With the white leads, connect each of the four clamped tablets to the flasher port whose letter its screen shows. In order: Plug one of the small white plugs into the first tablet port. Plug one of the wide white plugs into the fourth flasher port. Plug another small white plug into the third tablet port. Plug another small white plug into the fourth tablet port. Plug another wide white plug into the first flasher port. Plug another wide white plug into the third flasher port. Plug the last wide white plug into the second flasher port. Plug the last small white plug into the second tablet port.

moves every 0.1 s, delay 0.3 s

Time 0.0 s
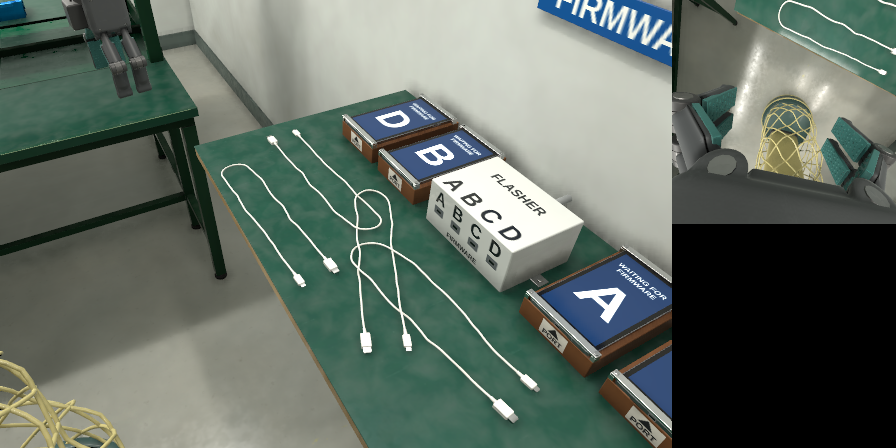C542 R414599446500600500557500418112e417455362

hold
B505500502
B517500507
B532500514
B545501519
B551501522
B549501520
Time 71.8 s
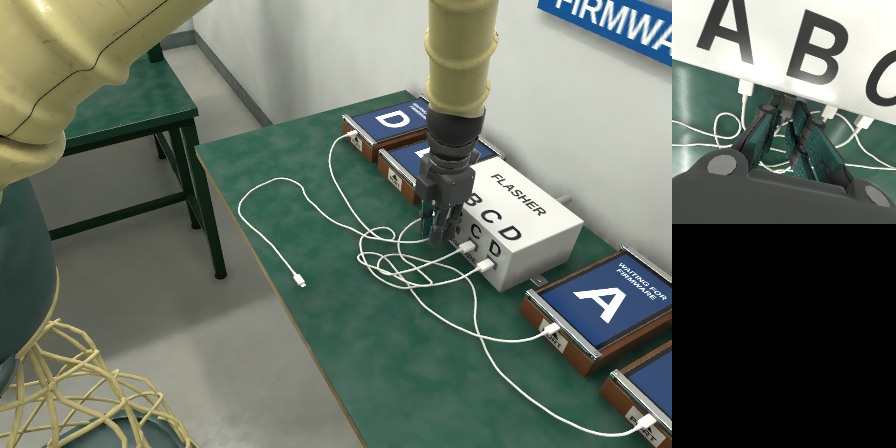C542 R546658418502600501546500411015e515498361

hold
hold
hold
R501500501
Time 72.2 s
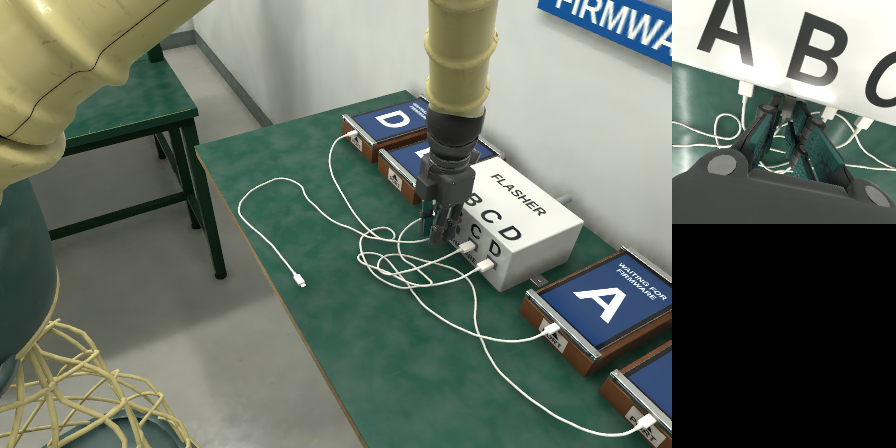C542 R546658418502600501546500411015e515498361

R502500502
R503500502
R504500503
R505500503
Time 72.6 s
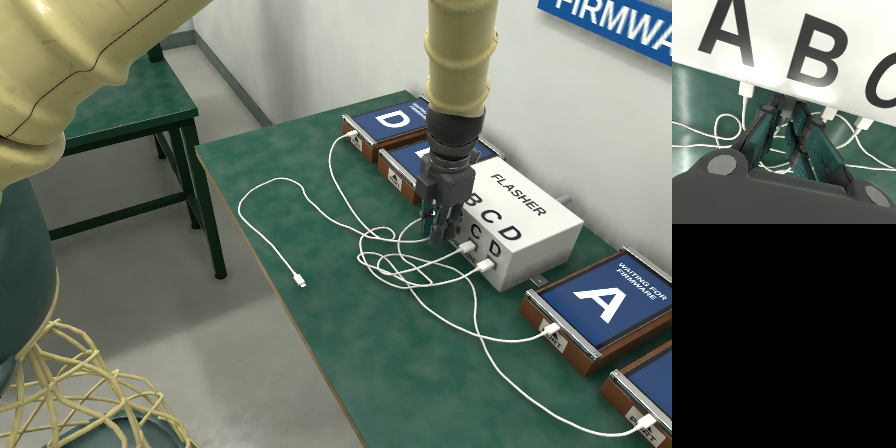C542 R546658418502600501546500411015e515498361

R506500504
R508500505
R509501505
hold
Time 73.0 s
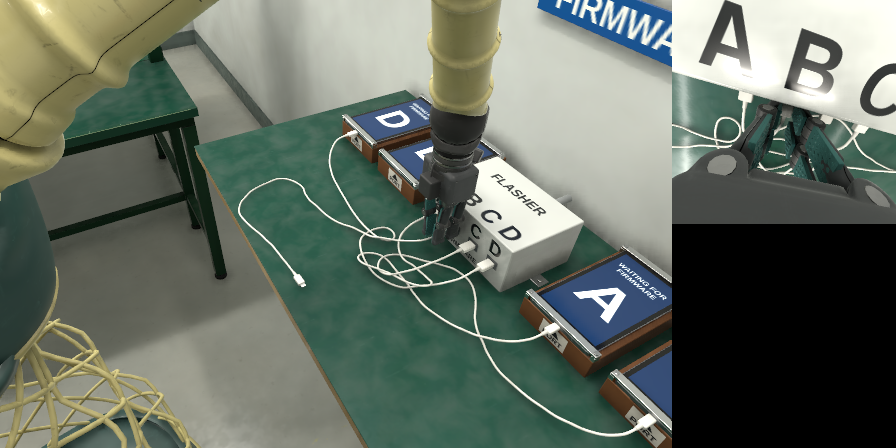C542 R548658419502600501546500411015e516499361

R505501503
hold
hold
R502501501
R499501500
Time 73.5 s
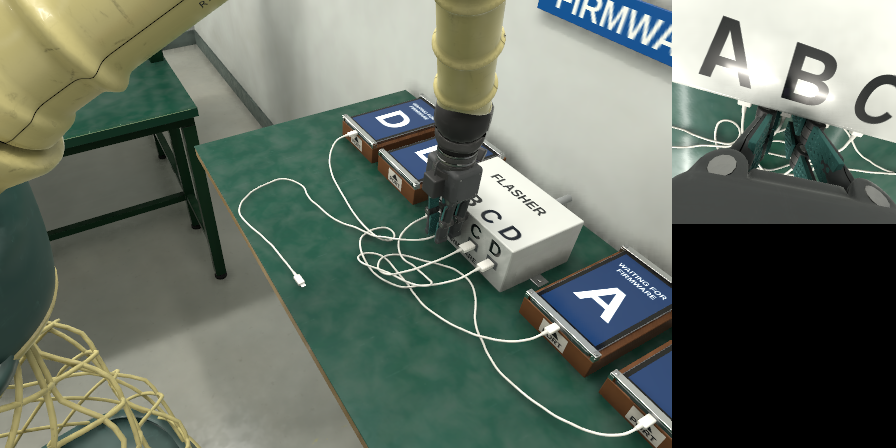C542 R549658420501600501546500411015e517500361

R498501499
hold
hold
R500499500500500500500
hold
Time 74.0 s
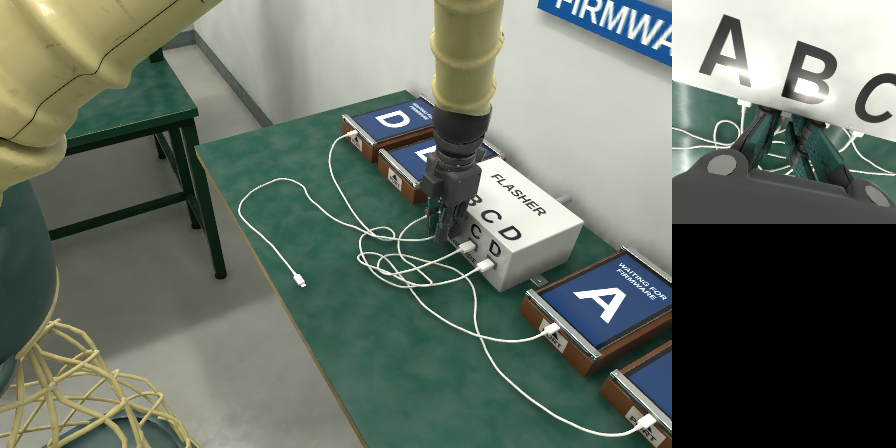C542 R549658420502600501546500411015e516499361

hold
hold
R499500500500500500514
R499500500500500500512
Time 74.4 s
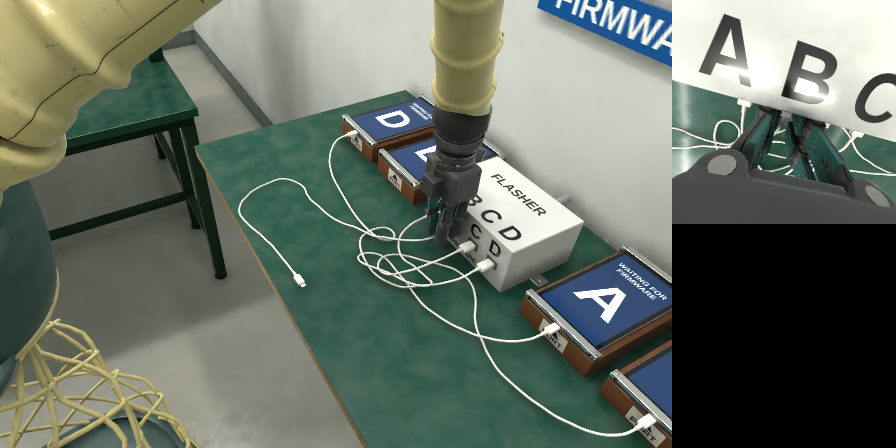C542 R549658420502600501546500411015e516499361

hold
R500499500
R498494499
R493483497
R483474494500504500500
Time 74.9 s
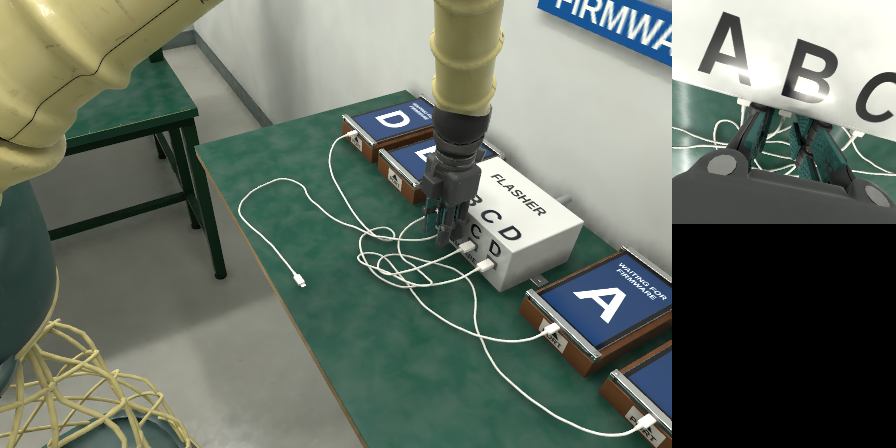C542 R549658420502600501546500411027e516499361

R465474487500512500500
R452481483499521500500
R446491485499530501500
R448498489499534501500e463478532
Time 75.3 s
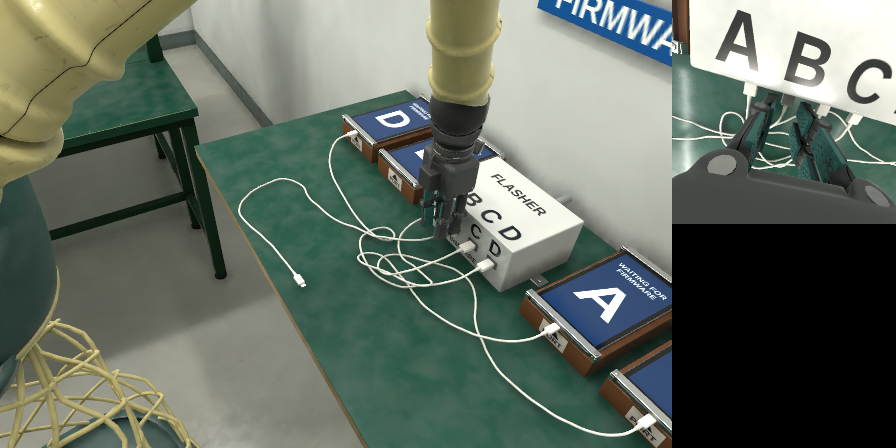C542 R546652418502600502544501410027e513493360

R450502490500536501500
R453503491500536501500
R454502491500536502500
R454502490500536502500
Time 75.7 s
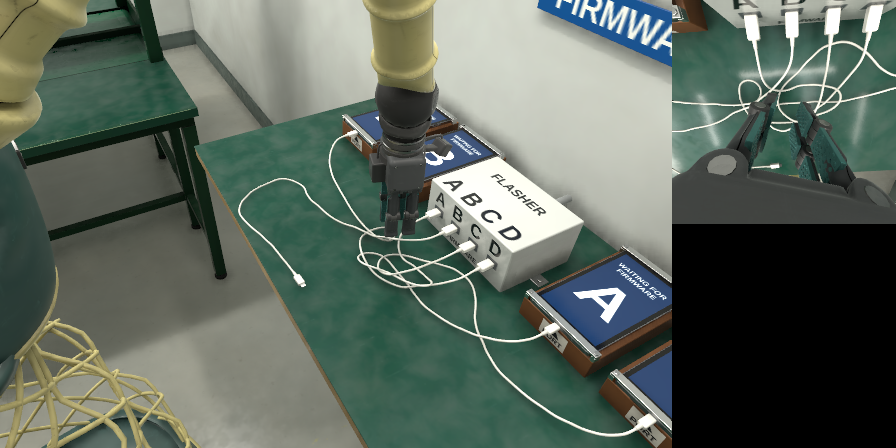C542 R524647413502600500505500400027e496479370

R453504489500536501500
R452509490500535501500
R451517492500532501500
R459524494500526501500
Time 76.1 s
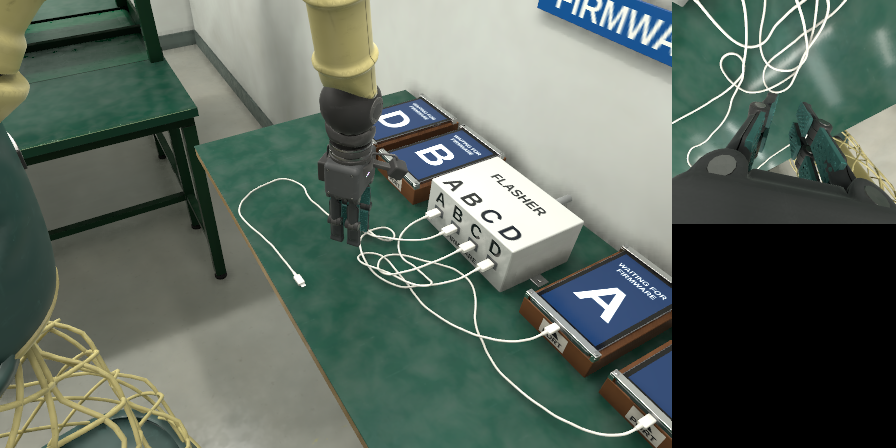C542 R504648409501600500453501412027e482474383

R476526495500517501500
R490521497500508501500
R497512498
R499504500
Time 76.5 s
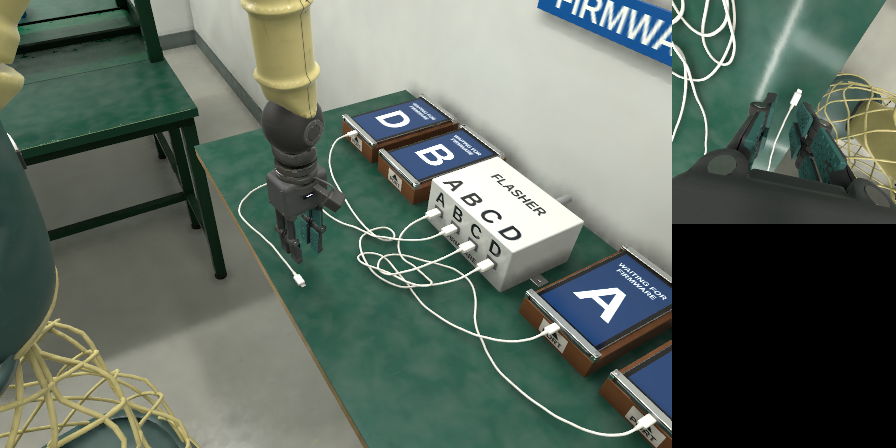C542 R484654406501600500418501443027e474477396

R500501500500500500500
R500500500
hold
hold
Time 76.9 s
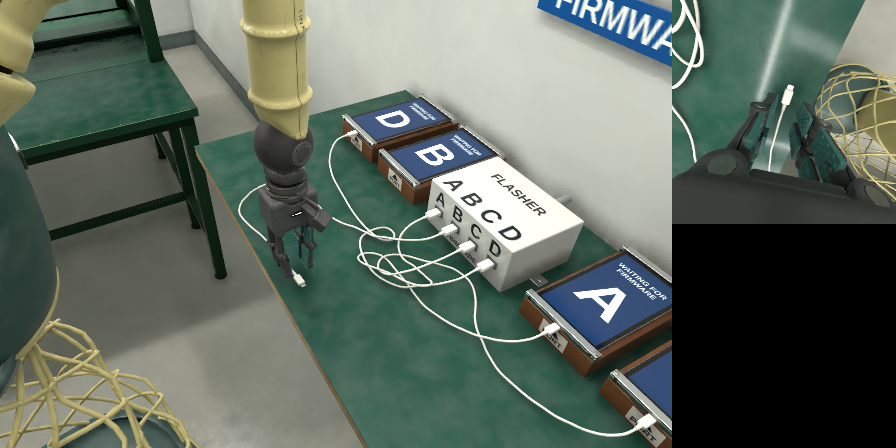C542 R482661405500600500414500449027e477483399

R500509499
R501518499500501500500
R502518500
R501513500
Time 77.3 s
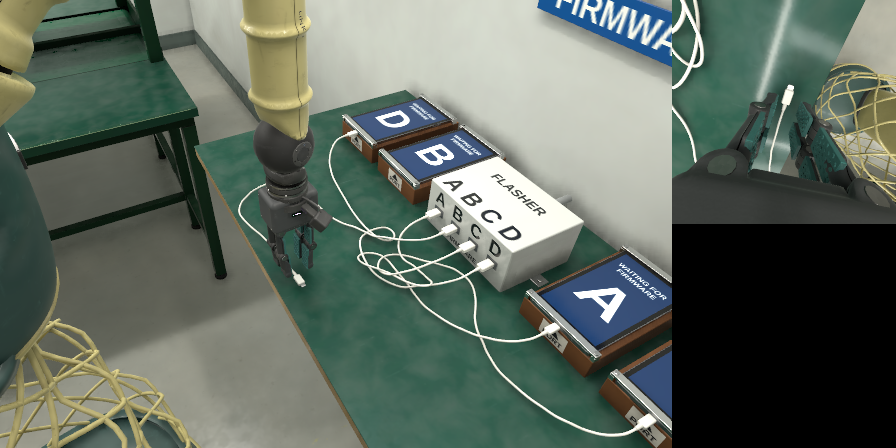C542 R482661405500600500414500449027e477483399

hold
R499501500
R500502500500500500473
hold
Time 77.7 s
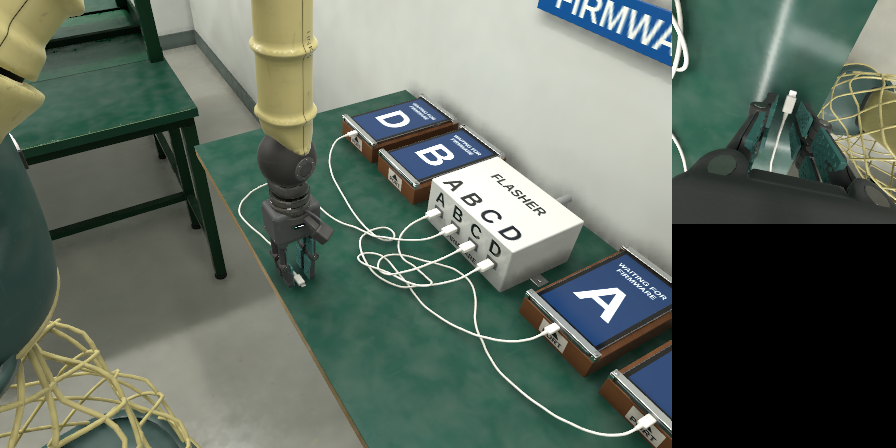C542 R483667404500600500413500450027e481489402

hold
hold
hold
hold
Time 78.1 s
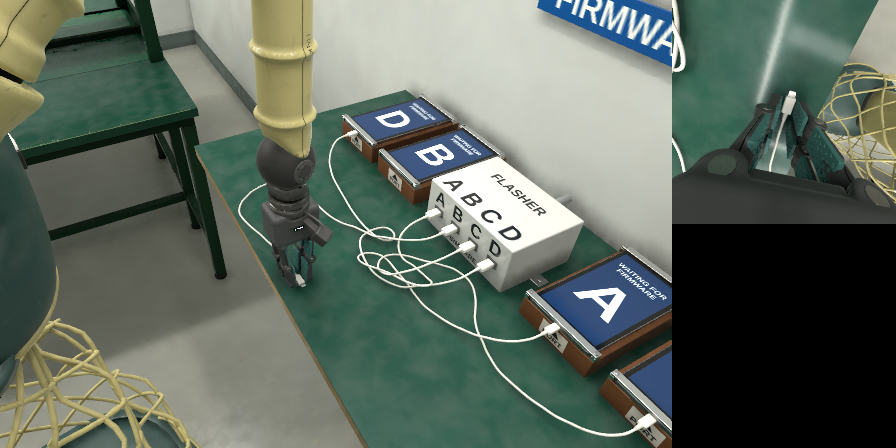C542 R482668404500600500413500450011e481490402

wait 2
R500487502500497500500
R501473506500493500500
R508464519500484500500
R515465533500474500500
R522478543499467500500e491487494
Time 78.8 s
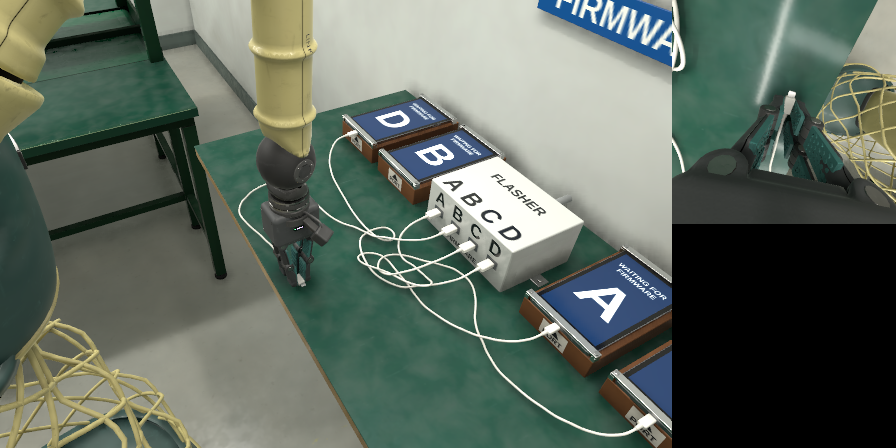C542 R482666405500600500414500448012e480488402

R526492546499463499500e504502499
R526499546500462499500e513510500
R525500544500463499500
R524501543501463499500
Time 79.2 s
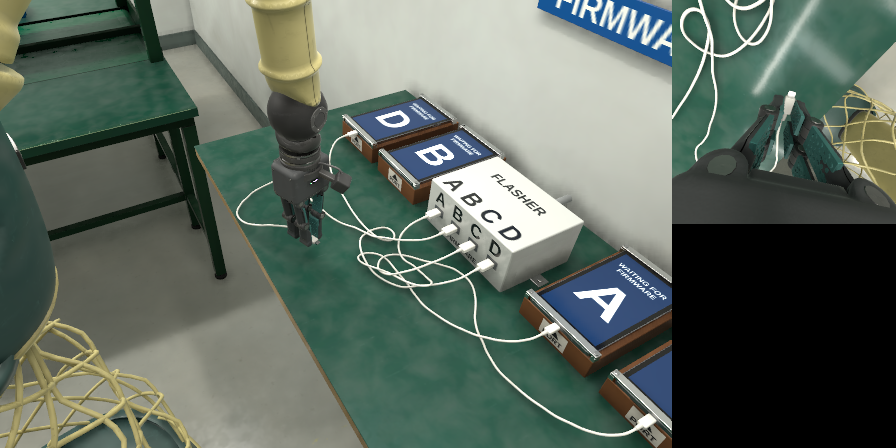C542 R488653417500600500437500422012e473478397

R526502545501463499500
R529503548501463499500
R531503549501465499500e534528493
R534506545501472500500
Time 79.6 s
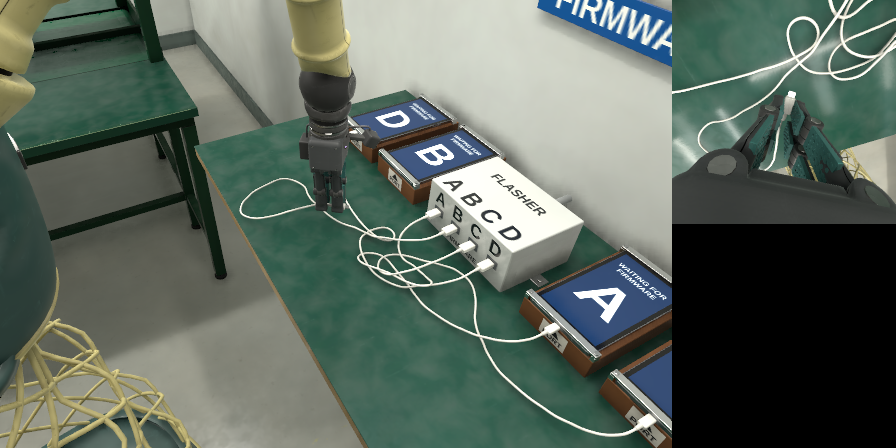C542 R500653436502600499488500401012e480483397

R536509537501481500500
R531510525501490499500
R521508513501497499500
R510503506
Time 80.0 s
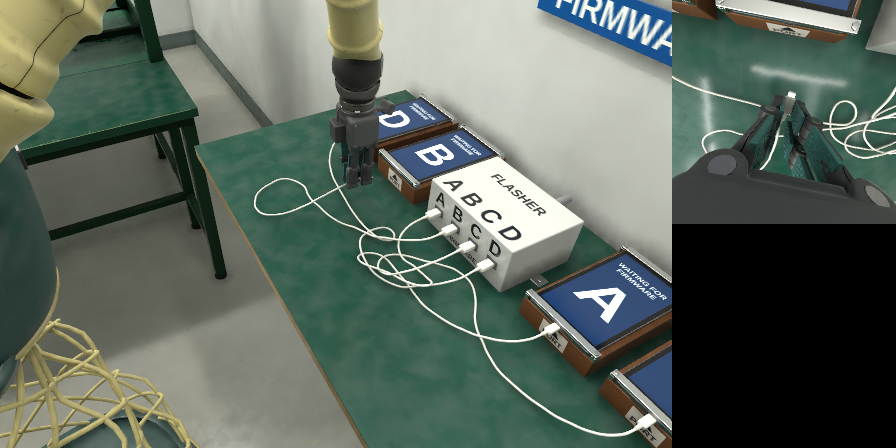C542 R513654455502600500537500407012e494495394

R503500502
hold
hold
hold
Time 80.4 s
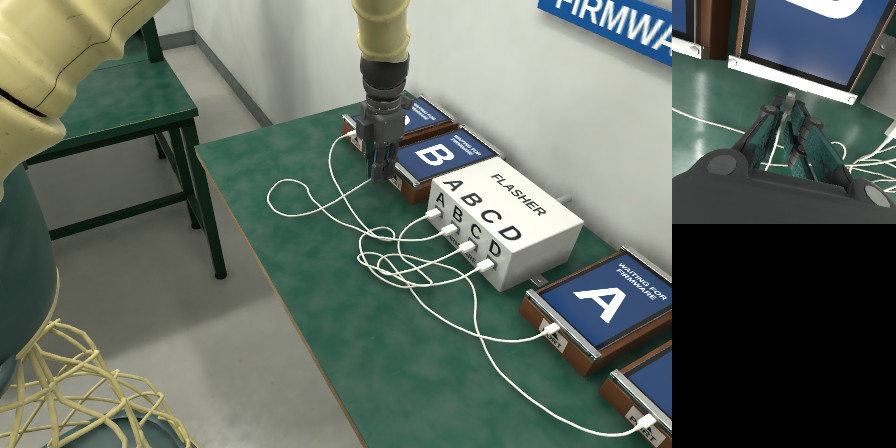C542 R524658463502600501546500411012e500503394

hold
R500500499
hold
hold
hold
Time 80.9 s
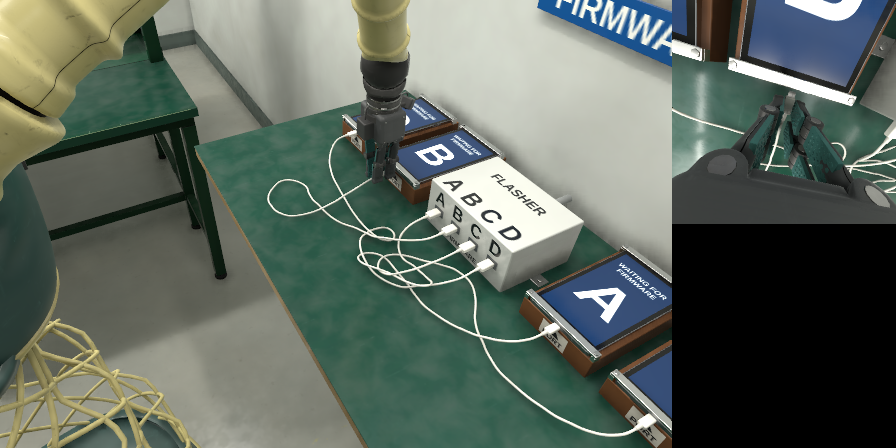C542 R524657463502600502546500411012e500503394

R500500501
R501501502
R503501502
R504500502
R504500502
R505501503
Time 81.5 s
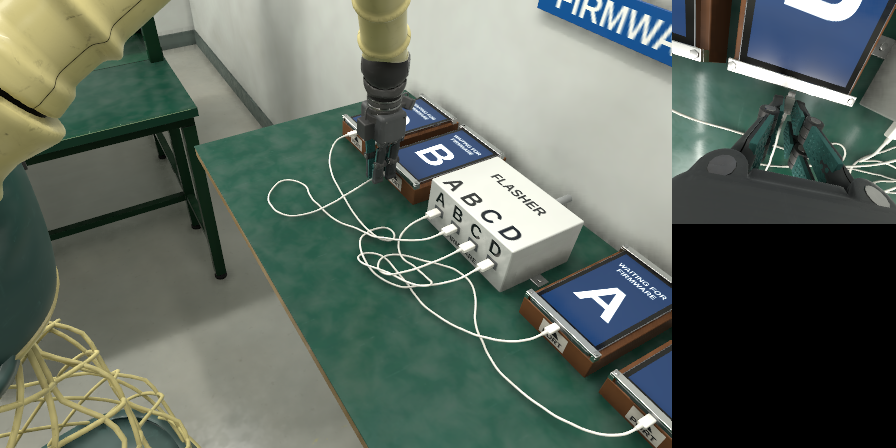C542 R524658463502600501546500411012e500503394

R506501504
R508501504
hold
R505501502
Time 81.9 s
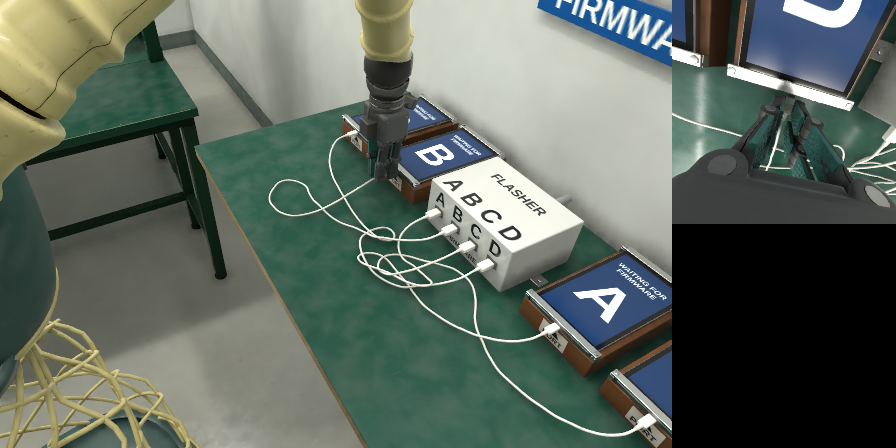C542 R525658464502600501546500411012e501504394

hold
hold
R501501500
R499501499
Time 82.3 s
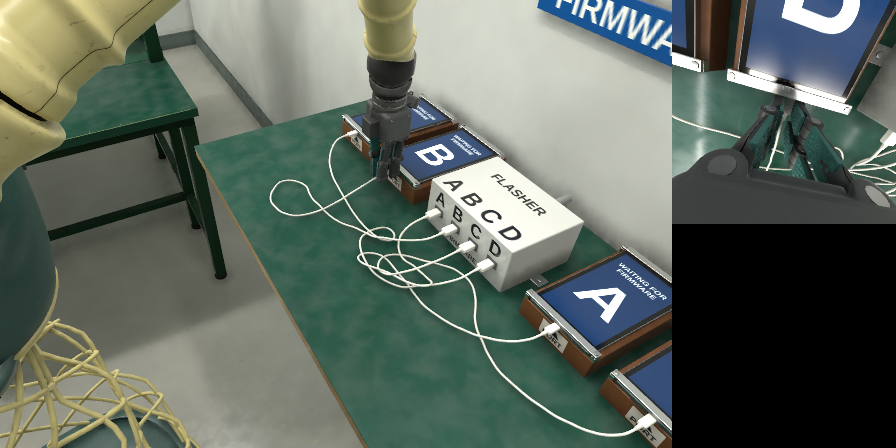C542 R526658464501600501546500411012e502505394

hold
R499501499
hold
hold
R499501499499500500515
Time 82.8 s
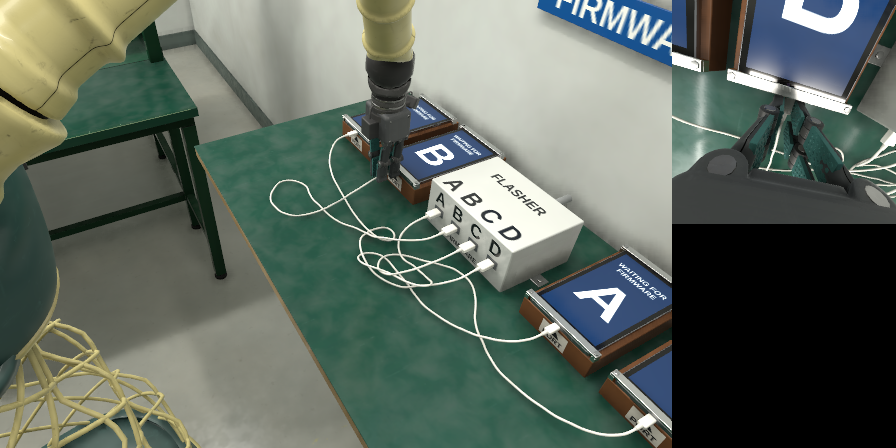C542 R526658464502600502546500411012e501504394

hold
hold
hold
R498490499500500500540
R494473497500500500540e498480486
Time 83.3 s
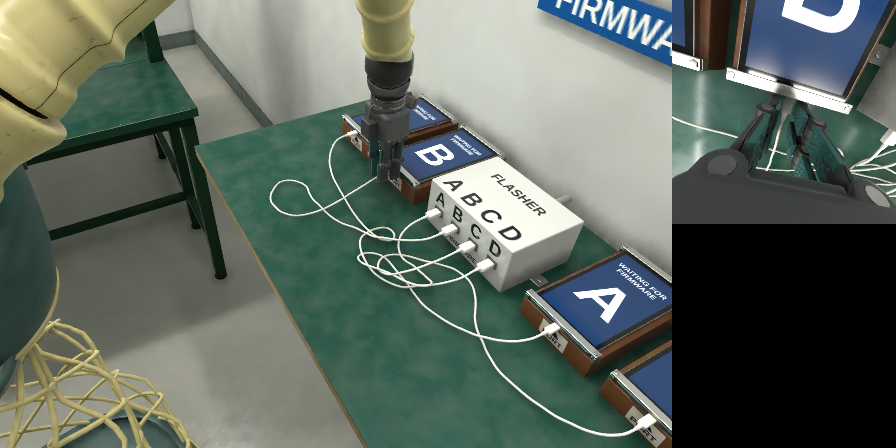C542 R526658464503600501546500411025e500504395

R483458491500498501540e492466479
R468452482500493501529e485457475
R457454477499488501500e482455473
R452458475499484501500e483458471
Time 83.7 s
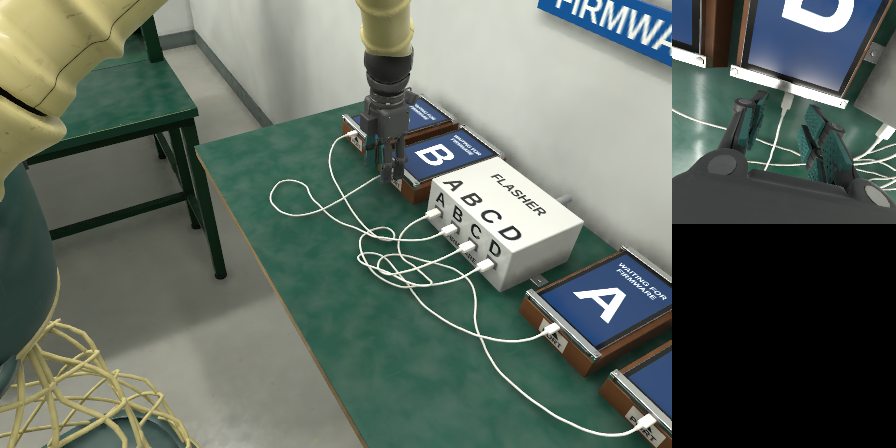C542 R525653463503600501546500411061e500501392

R457467478498485502500
R468476483498490502500
R480486490499494501500
R491494497
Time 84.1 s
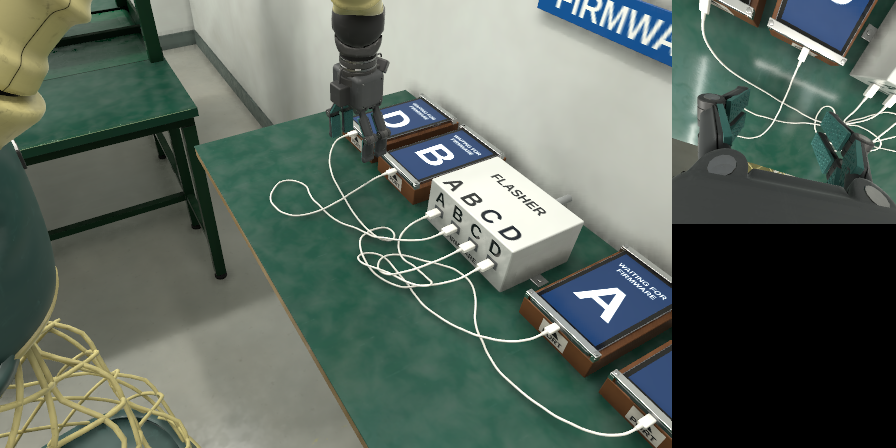C542 R508634455502600502559500419090e492482381

R497499500
hold
hold
hold
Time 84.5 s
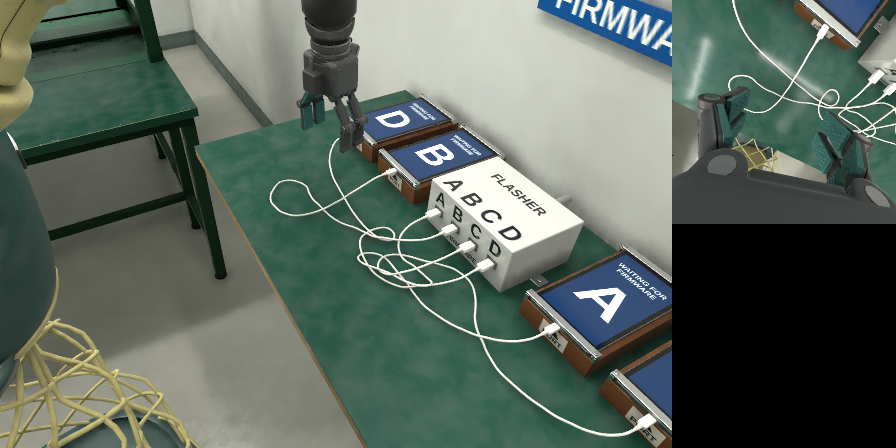C542 R499626450501600501567500426090e488474376

hold
hold
hold
hold
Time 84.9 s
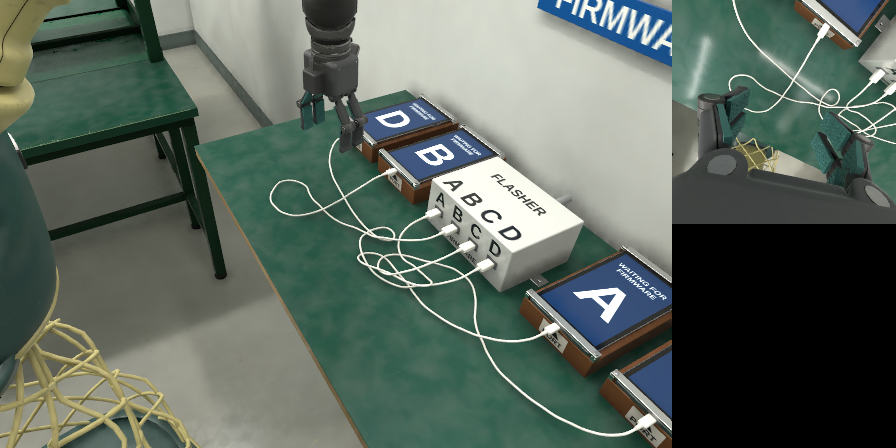C542 R499627450500600500567500426090e488475376

hold
hold
hold
hold
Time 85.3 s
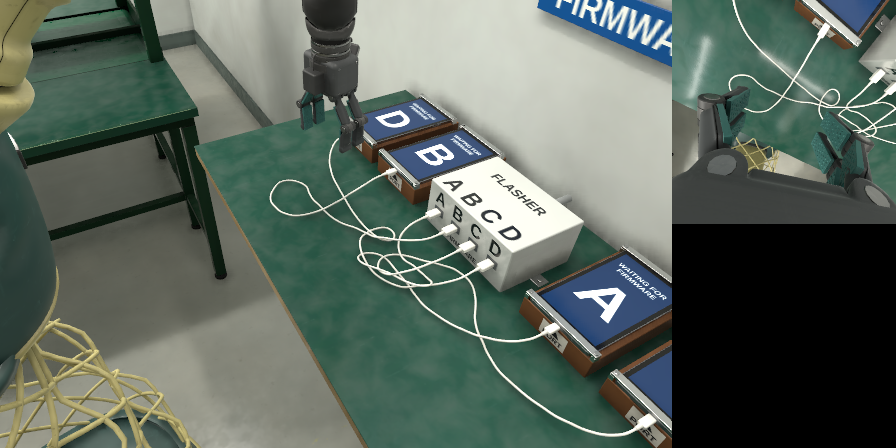C542 R499627450500600500567500426090e488475376

hold
hold
hold
hold
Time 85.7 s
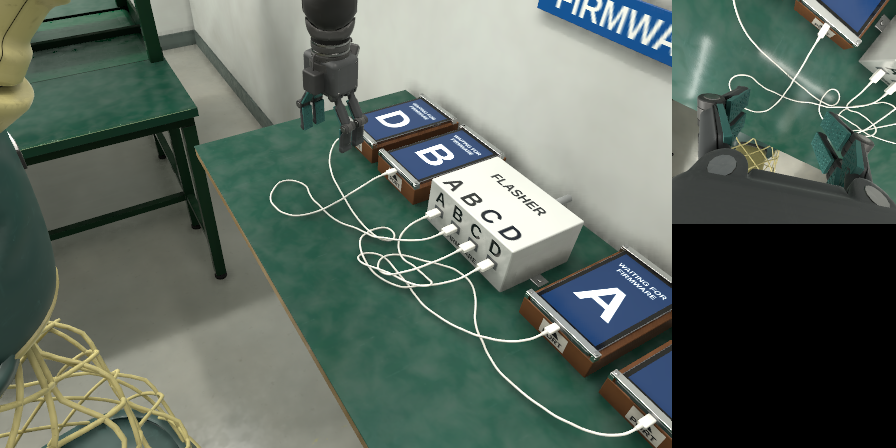C542 R499627450500600500567500426090e488475376

done
